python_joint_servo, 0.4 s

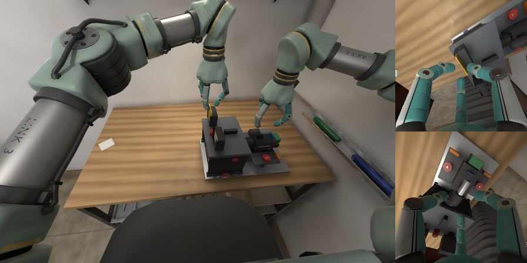R joints 106 53 -93 105 -119 120 11, 471 -293 996, 0 0 -100, -100 0 0, 59, tips 0 -38 147, 32 19 146, -33 19 146. L joints 109 -7 -92 57 -112 119 -65, 528 -97 1046, 0 0 -100, 0 -100 0, 28, tips 0 22 147, 19 -11 146, -19 -11 147. Torso joints 306. Base. Head -6 46. Camera 107 -11 1342, 69 -7 -72, -10 -100 0
right.servo_j([1.846, 0.928, -1.617, 1.831, -2.079, 2.091, 0.195])
right.gripper.move(0.059)
right.move_thumb(0.000, -0.038, 0.147)
right.move_index(0.032, 0.019, 0.146)
right.move_middle(-0.033, 0.019, 0.146)
left.servo_j([1.900, -0.122, -1.609, 0.997, -1.953, 2.071, -1.139])
left.gripper.move(0.028)
left.move_thumb(0.000, 0.022, 0.147)
left.move_index(0.019, -0.011, 0.146)
left.move_middle(-0.019, -0.011, 0.147)
torso.move(0.306)
base.move(0.000, 0.000, 0.000)
head.move(-0.100, 0.798)

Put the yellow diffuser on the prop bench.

right.move_thumb(0.000, -0.038, 0.146)
right.move_index(0.033, 0.019, 0.146)
left.servo_j([1.890, -0.118, -1.609, 1.006, -1.956, 2.061, -1.129])
left.move_middle(-0.018, -0.010, 0.147)
